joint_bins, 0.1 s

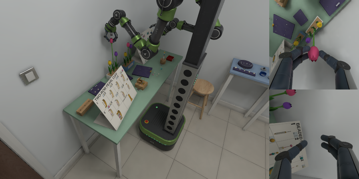R joints -3 -48 143 -1 -56 2, 381 -213 384, 98 2 -18, 18 0 98, 36, tips 0 -27 145, 12 26 147, -12 26 147. L joints -6 9 120 -20 -90 -138, 554 190 386, 16 -17 -97, 78 63 2, 22, tips 0 20 145, 12 -18 146, -12 -19 146. Torso joints 838. Base. Camera -267 1138 983, 38 -62 -68, -84 -54 3

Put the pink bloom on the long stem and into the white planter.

128 128 128 128 128 128 72 128 128 128 128 128 128 128 128 128 128 126 126 128 132 130 14 128 128 128 128 128 128 128 128 128 128 128 128 128
